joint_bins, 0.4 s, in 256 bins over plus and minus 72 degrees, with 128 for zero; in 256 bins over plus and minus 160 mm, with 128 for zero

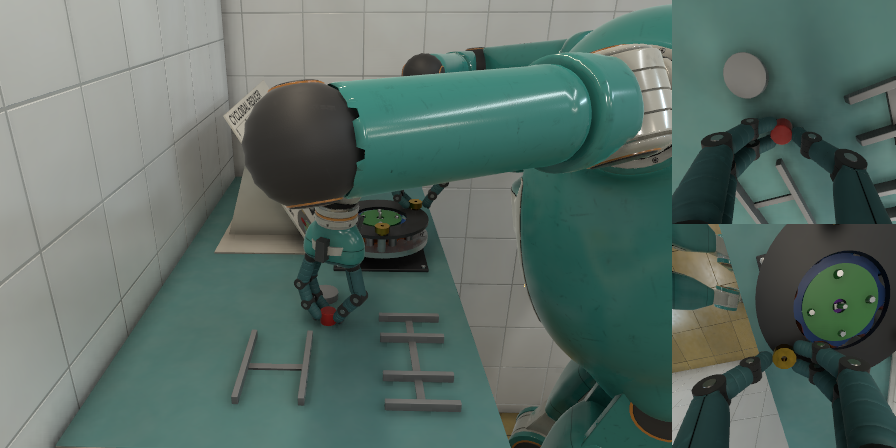R joints 82 50 -64 125 83 -95 75, 349 -92 91, 0 0 -100, 96 28 0, 21, tips 0 -21 145, 12 18 146, -12 16 146. L joints 79 76 -81 130 -107 71 -107, 364 232 22, 7 0 -100, -100 3 -7, 14, tips 0 16 146, 12 -16 146, -12 -15 147. Torso joints 463. Base. Camera 41 829 452, 43 -81 -39, -89 -46 0

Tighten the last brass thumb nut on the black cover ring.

126 127 130 128 127 126 178 2 128 140 122 128 118 124 128 118 124 128 128 128 128 128 128 128 0 128 128 128 128 128 128 128 128 128 128 128 128 128
